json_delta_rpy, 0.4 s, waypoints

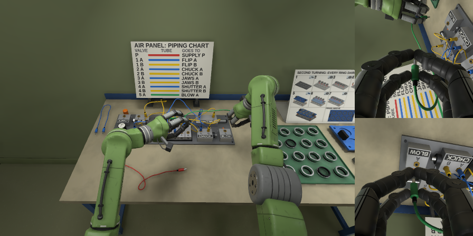R 654 -268 170, 28 6 -96, -19 98 1, 0, tips 18 -6 146, 18 7 146, -18 12 147, -18 -12 147. L 556 -22 276, 59 -77 -25, -10 24 -97, 0, tips 18 6 146, 18 -7 146, -18 -9 147, -18 15 147. Base. Head 0 46. Camera 115 -1 749, 70 0 -72, 0 -100 0

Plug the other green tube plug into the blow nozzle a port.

{"right": {"position": {"x": 1.5, "y": -1.3, "z": 0.7}, "rotation": {"roll": -0.3, "pitch": -0.4, "yaw": -0.4}, "thumb": {"thumb_x": 0.0, "thumb_y": 3.3, "thumb_z": -1.5}, "index": {"index_x": 0.0, "index_y": -4.3, "index_z": -2.1}, "middle": {"middle_x": 0.0, "middle_y": -9.5, "middle_z": -3.3}, "ring": {"ring_x": 0.0, "ring_y": 9.2, "ring_z": -3.2}}, "left": {"position": {"x": -0.3, "y": -1.1, "z": -36.3}, "rotation": {"roll": 25.7, "pitch": -8.4, "yaw": -1.7}, "thumb": {"thumb_x": 0.0, "thumb_y": -2.6, "thumb_z": -1.2}, "index": {"index_x": 0.0, "index_y": 4.7, "index_z": -2.0}, "middle": {"middle_x": 0.0, "middle_y": 6.8, "middle_z": -2.4}, "ring": {"ring_x": 0.0, "ring_y": -10.0, "ring_z": -3.8}}, "base": {"forward": -0.2, "left": -0.2, "turn_left": 0.0}}
